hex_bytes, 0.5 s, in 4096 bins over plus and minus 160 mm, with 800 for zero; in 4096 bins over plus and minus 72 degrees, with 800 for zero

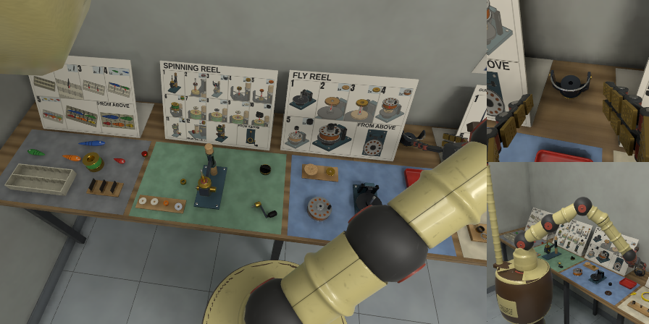R 617 812 603, -5 64 76, 100 1 6, 96. Base. Camera 932, -2 84 55, 100 2 0

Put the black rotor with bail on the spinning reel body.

8338139007CF806814450800800800
